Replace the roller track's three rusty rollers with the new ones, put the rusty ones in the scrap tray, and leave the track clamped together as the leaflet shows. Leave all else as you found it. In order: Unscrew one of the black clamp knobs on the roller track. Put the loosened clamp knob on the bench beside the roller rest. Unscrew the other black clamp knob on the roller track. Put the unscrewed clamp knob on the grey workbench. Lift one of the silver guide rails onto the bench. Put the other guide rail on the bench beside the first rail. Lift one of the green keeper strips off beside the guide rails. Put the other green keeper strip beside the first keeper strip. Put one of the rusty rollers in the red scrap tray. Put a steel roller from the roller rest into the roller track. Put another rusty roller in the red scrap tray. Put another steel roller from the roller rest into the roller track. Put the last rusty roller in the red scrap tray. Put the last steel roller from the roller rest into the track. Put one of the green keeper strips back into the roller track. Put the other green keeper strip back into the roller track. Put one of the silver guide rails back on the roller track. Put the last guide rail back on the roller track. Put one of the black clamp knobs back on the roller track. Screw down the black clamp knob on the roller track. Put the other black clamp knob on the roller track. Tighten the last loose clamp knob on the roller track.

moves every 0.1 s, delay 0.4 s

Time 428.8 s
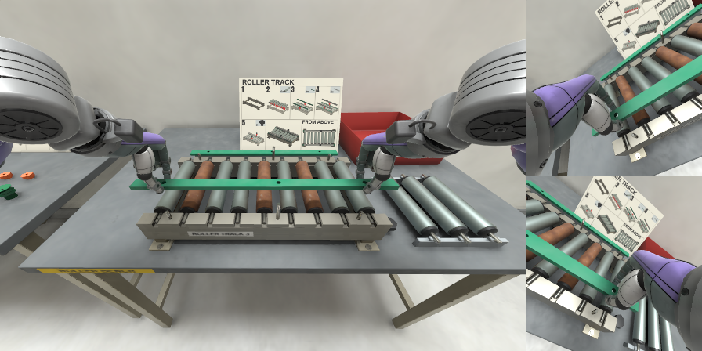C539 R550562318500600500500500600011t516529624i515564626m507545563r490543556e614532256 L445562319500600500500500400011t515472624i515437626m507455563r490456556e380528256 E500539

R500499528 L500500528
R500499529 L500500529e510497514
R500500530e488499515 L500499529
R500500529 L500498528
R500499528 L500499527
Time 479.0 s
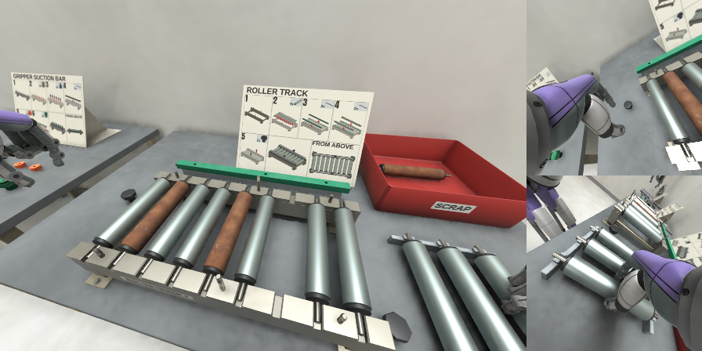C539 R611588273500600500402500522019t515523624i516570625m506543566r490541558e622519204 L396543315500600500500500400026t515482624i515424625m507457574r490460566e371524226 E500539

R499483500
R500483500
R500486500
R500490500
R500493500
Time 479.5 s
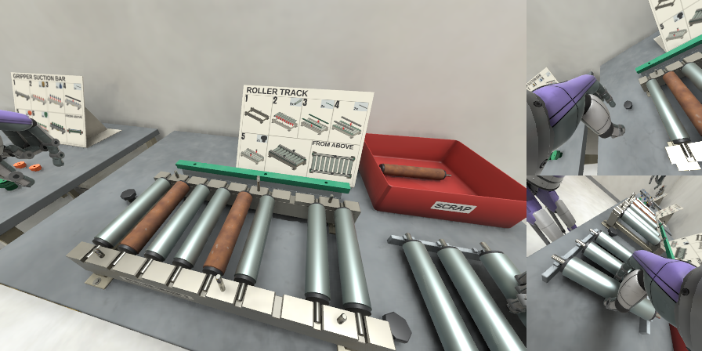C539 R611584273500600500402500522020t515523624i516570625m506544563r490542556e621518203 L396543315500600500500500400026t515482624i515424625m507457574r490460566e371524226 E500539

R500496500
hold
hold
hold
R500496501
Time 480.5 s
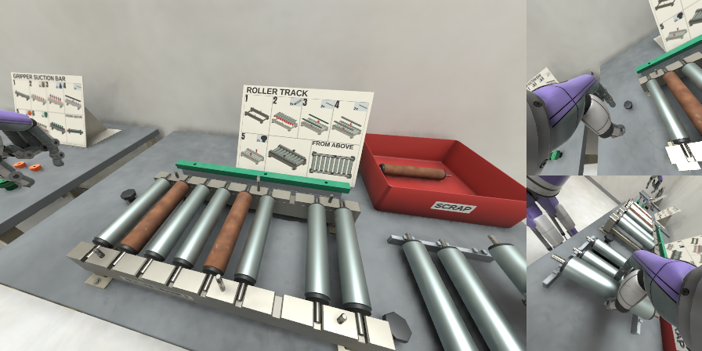C539 R611577273500600500402500522020t515523624i516570625m506544563r490542556e621517202 L396543315500600500500500400026t515482624i515424625m507457574r490460566e371524226 E500539

R487471503
R477473506
R469482509
R463490511
R462495511
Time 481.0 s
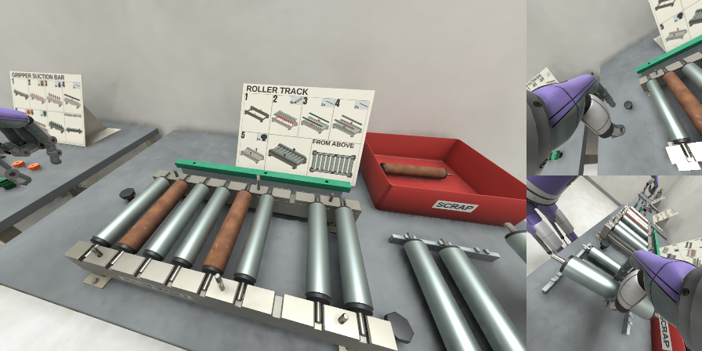C539 R610565273500600500402500522020t515523624i516570625m506544563r490542556e620516200 L396541314500600500500500400026t515482624i515424625m507457574r490460566e371523226 E500539

R462496510
R462496510
R463495510
R462494511
R462494511t504528491m500501500r500501500
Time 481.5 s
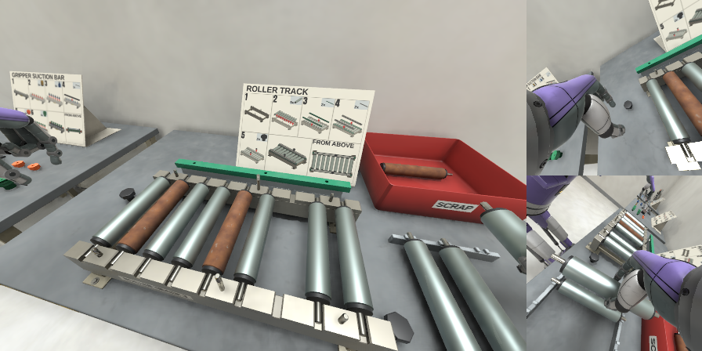C539 R593557278500600499402500522020t515523624i516570625m506544563r490542556e621516204 L396541314500600500500500400026t515482624i515424625m507457574r490460566e371523226 E500539

R463495510
R463496510
R462496510
R461496510e498509536
R463497510
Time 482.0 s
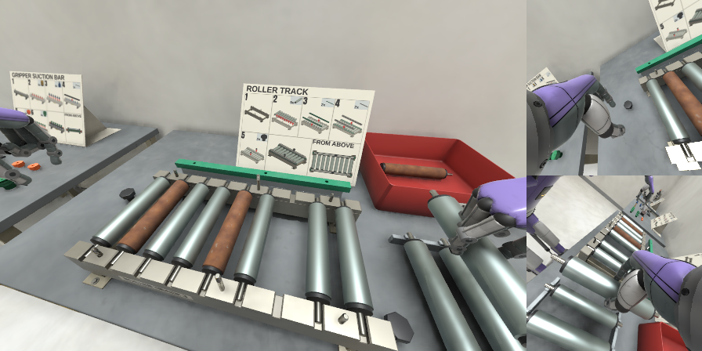C539 R572554284500600499402500522020t515523624i516570625m506545563r490542556e623519215 L396541314500600500500500400026t515482624i515424625m507457574r490460566e371523226 E500539

R463498510e493508539
R462499510
R462498510
R461499510e484506542
R462498510
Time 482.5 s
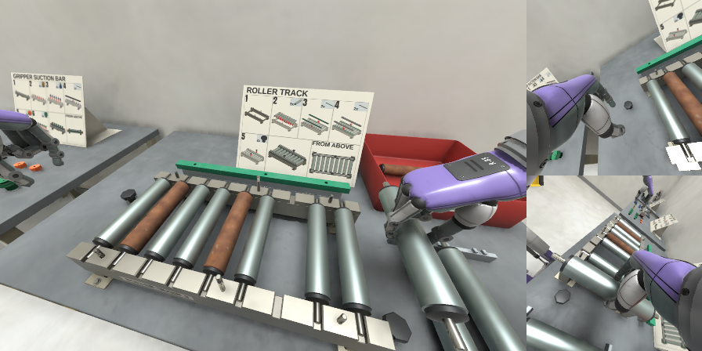C539 R551554289500600499402500522020t516523624i516570625m506545563r490543556e623526235 L396543315500600500500500400026t515482624i515424625m507457574r490460566e371523226 E500539

R462498511
R462499511
R463502511
R465507509e477502529
R473515507
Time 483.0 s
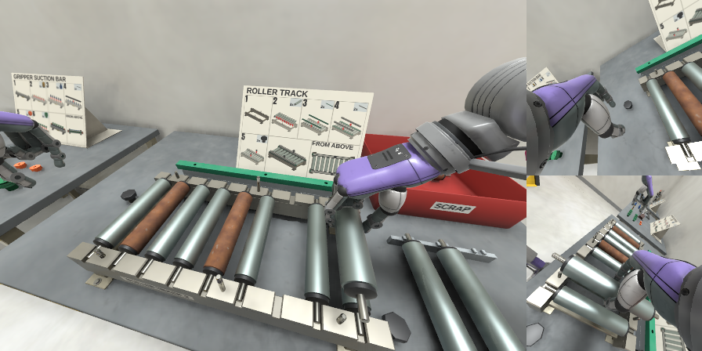C539 R533560294500600499403500523020t516523624i516570625m506545563r490543556e617537257 L399549316500600500499500400026t515482624i515424625m507457574r490460566e373529227 E500539

R485521504
R493521502
R498519500
R500513500
R501508500
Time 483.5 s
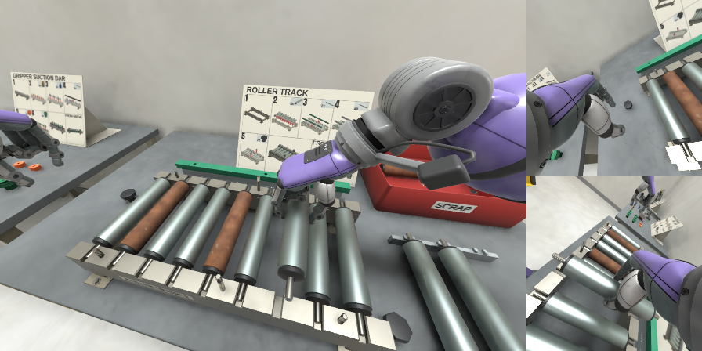C539 R511557300500600499402501522020t516523624i516570625m506545563r490543556e602533276 L396543315500600500500500400026t515482624i515424625m507457574r490460566e371524226 E500539

hold
R500500500
hold
hold
hold
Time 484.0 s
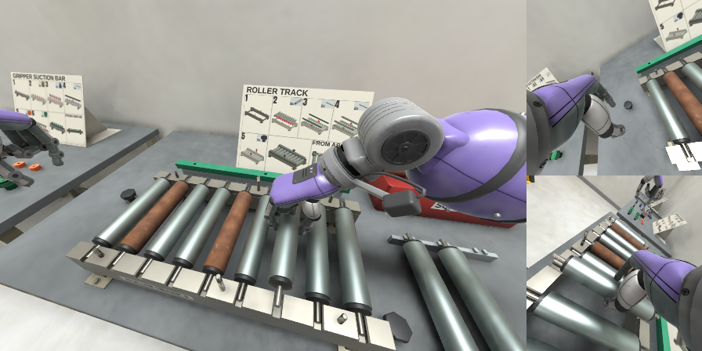C539 R509567301500600499402500522020t516523624i516570625m506545563r490543556e601537276 L396542315500600500500500400026t515482624i515424625m507457574r490460566e371523226 E500539

R500500500
R500501500
R500502501
R500503501
R500503500
R500503500
R500503500
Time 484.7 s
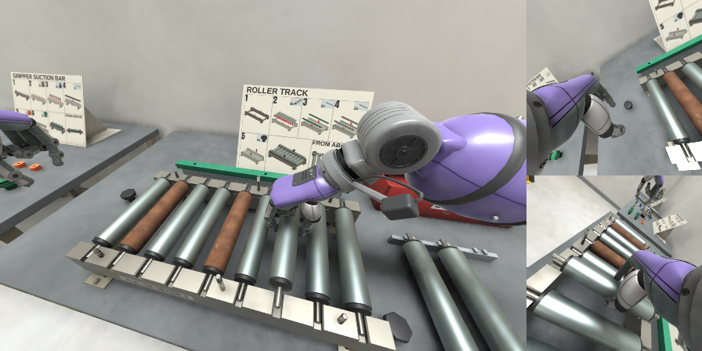C539 R509567301500600500402500522020t516523624i516570625m506545563r490543556e602538275 L396542315500600500500500400026t515482624i515424625m507457574r490460566e371523226 E500539

R500503500
R500502500
R500502501
R500503501
R500503500
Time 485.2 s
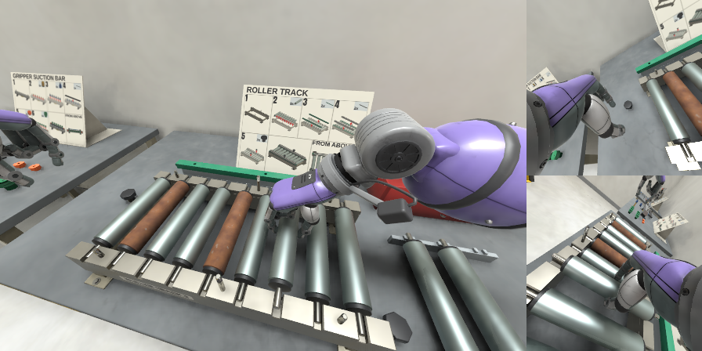C539 R509570301500600500402500522020t516523624i516570625m506545563r490543556e602539275 L396542315500600500500500400026t515482624i515424625m507457574r490460566e371523226 E500539

R500503500
R500502500
R500502500
R500503499
R500503499
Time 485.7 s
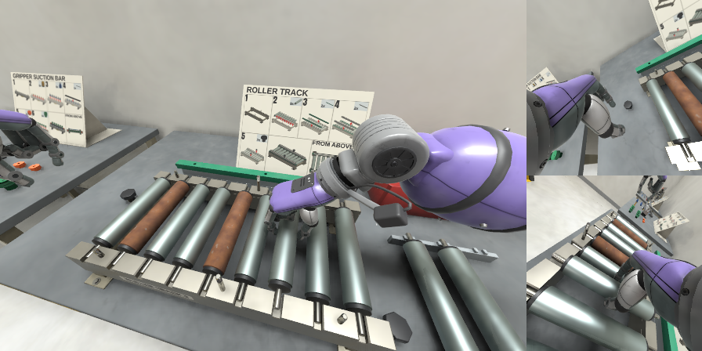C539 R509572302500600500402500522020t516523624i516570625m506545563r490543556e602540275 L396542315500600500500500400026t515482624i515424625m507457574r490460566e371523226 E500539

R500503500
R500502500
R500502500
R500503500
R500503500
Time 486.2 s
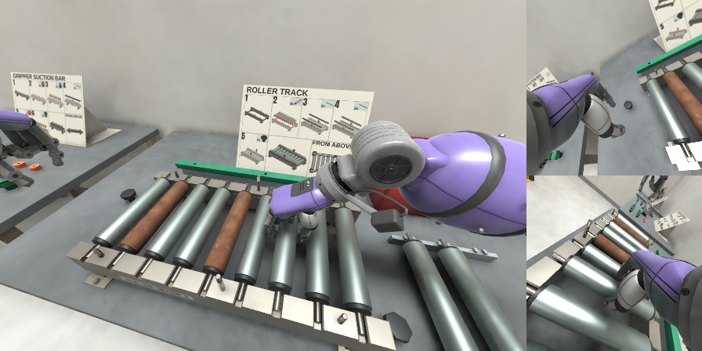C539 R509574301500600500402500522020t516523624i516570625m506545563r490543556e602541274 L396542315500600500500500400026t515482624i515424625m507457574r490460566e371523226 E500539

R500503500
R500503500
R500502500
R500499500
hold
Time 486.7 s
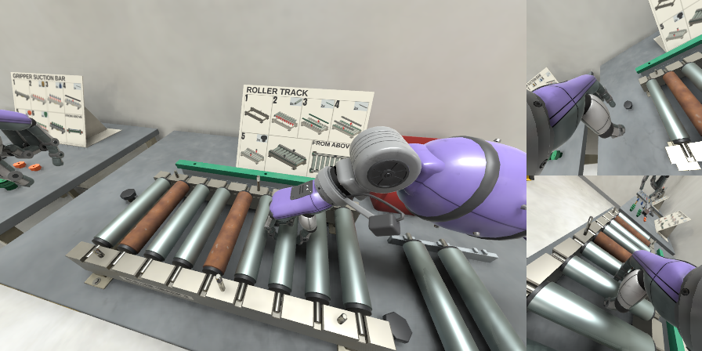C539 R509576301500600500402500522020t516522624i516570625m506545563r490543556e602542274 L396542315500600500500500400026t515482624i515424625m507457574r490460566e371523226 E500539

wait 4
R500500500t501519495i501481495
Rt500504499i500495499
Rt500499500i500501500
Rt501499500i501501500
Rt501499500i501502500
Rt500498500i500502500
Rt500497500i500503500
Rt500498500i500502500
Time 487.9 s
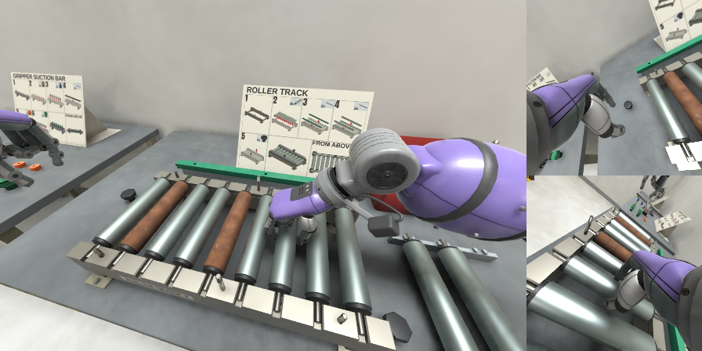C539 R509576301500600500402500522023t516521624i516571625m506545563r490543556e602542274 L396542315500600500500500400026t515482624i515424625m507457574r490460566e371523226 E500539

Rt500498500i500501500m500499502r500499502
hold
hold
hold
hold
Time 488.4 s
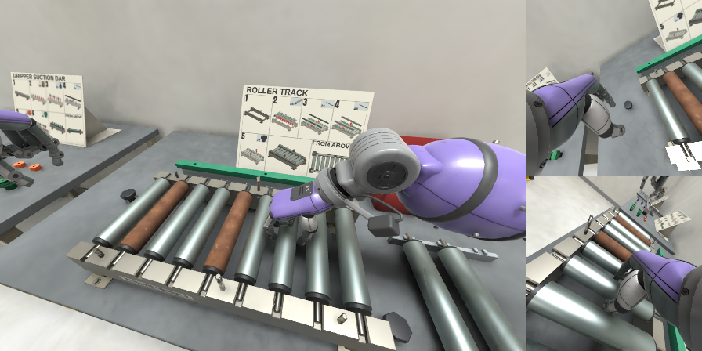C539 R510576302500600500402500522027t516518624i517574625m506545563r490543556e602542274 L396542315500600500500500400026t515482624i515424625m507457574r490460566e371523226 E500539

R499498500
R499495500
R500492500
R500489499t499500500i499500500m500500503r500499502
R500484499t499501500i499500500m500499506r500499505
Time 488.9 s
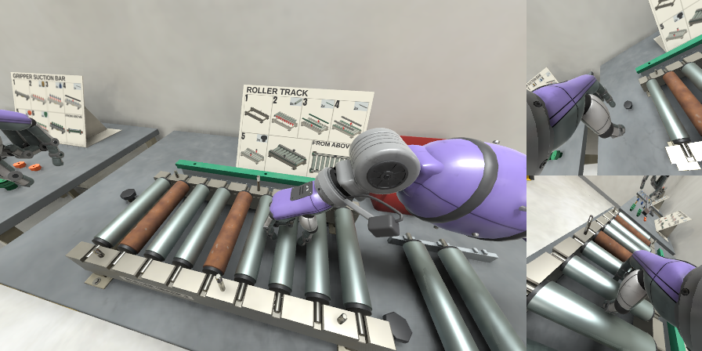C539 R509576301500600500402500522027t516517624i516574625m506544565r490542558e602542274 L396542315500600500500500400026t515482624i515424625m507457574r490460566e371523226 E500539

R499481500m500500506r500499505
R496480501m500500505r500499505
R491479502m500500504r500499504
R483486503
R476495505
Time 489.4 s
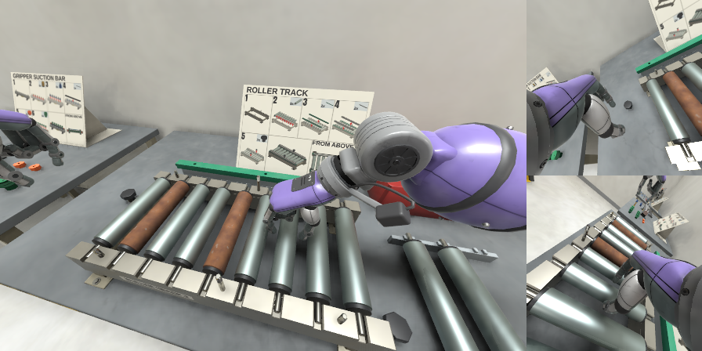C539 R509569301500600500402500522027t516517624i516575625m506544569r490541561e602540275 L396542315500600500500500400026t515482624i515424625m507457574r490460566e371523226 E500539

R474499506
R474500506
R474500506
R474500506e478496514
R474500506
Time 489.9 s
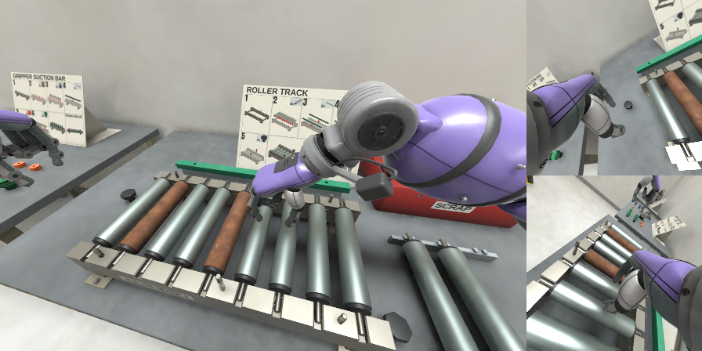C539 R501562303500600499402500522026t515518624i515575625m506544574r490540566e595537282 L396542315500600500500500400026t515482624i515424625m507457574r490460566e371523226 E500539

R475501506
R479506505
R483509504
R490511502
R496511500
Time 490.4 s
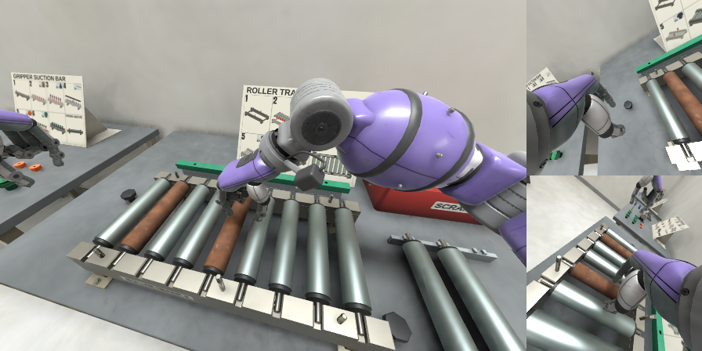C539 R486563306500600499402500522026t515518624i515575625m506544574r490540566e582536291 L396543315500600500500500400026t515482624i515424625m507457574r490460566e371524226 E500539

R499509500
R500506500
hold
hold
hold
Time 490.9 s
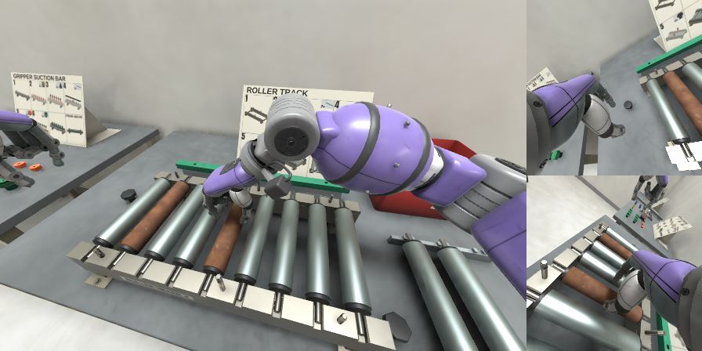C539 R480568308500600499402500522026t515518624i515575625m506544574r490540566e575538293 L396543315500600500500500400026t515482624i515424625m507457574r490460566e371524226 E500539

R500501500
R500503500
R500505500
R500505500
R500504500
R500505500
R500505500
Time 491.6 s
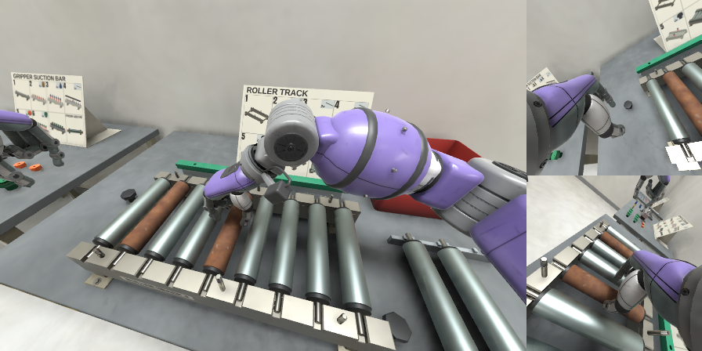C539 R480569308500600500402500522026t515518624i515575625m506544574r490540566e575540293 L396543315500600500500500400026t515482624i515424625m507457574r490460566e371524226 E500539

R500505500
R500505500
R500505501
R500505501
R501505500
